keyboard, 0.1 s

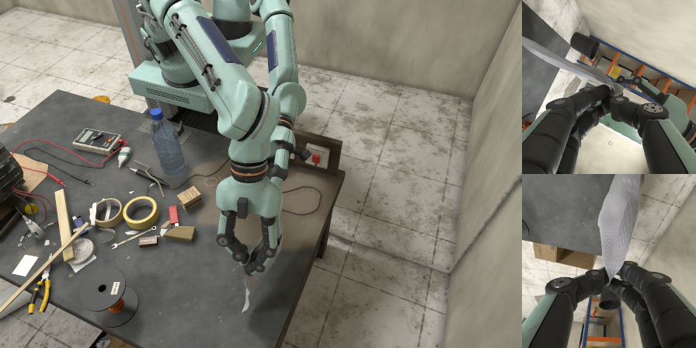R -49 631 340, -5 92 -38, 98 -4 -21, 0, tips 0 -5 176, 15 5 177, -15 4 179. L -15 637 486, -18 17 -97, 46 -85 -24, 0, tips 0 0 174, 15 -7 179, -15 -7 180. Camera 1305, -3 75 66, 100 4 0

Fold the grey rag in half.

R> d12 f1 w2 L> d12 f1 w2 q1
